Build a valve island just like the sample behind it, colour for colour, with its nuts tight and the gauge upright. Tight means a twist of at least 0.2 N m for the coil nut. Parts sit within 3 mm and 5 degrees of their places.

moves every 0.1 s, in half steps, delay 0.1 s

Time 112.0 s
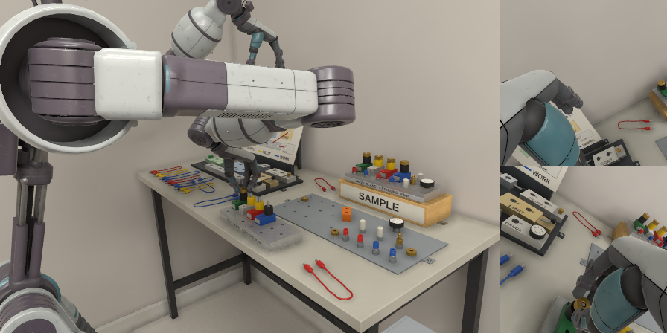C517 R486605546502600503595497531014t522541653i534575655m509576654e535525458 L514513589500600500421500438119t522514652i530370654m506370654e403525599

R500498504496614496500i498493498e433426623
R500500502496614496500e433424607
R502498502496614496500e438422591
R502498502496616498500e447438568
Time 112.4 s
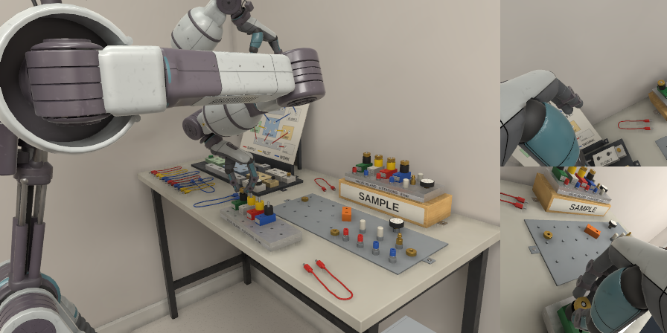C517 R486606546504600499587496450015t522540653i534575655m508576654e522510479 L514513589501600500421501438119t522514652i530370654m506370654e403525599

R504496502496616500500e469478538
R504496502498614500500
R504500500498614502500
R504498500498614502500e522542470
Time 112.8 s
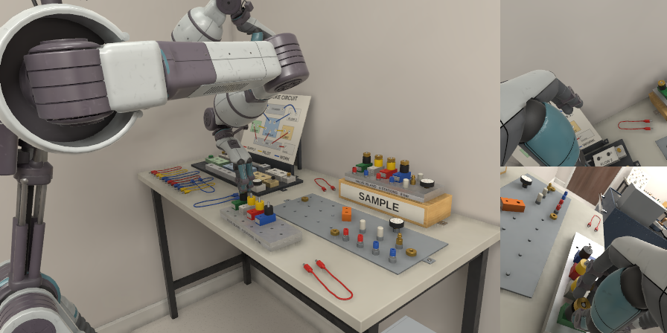C517 R487606546502600496531495405015t521540653i534574655m508576654e519509483 L513513589500600500421500438119t522514652i530370654m506370654e403525599

R504498498498614502500
R502498498500612502500
R504498498500612502500
R504498496500614502500e560516408
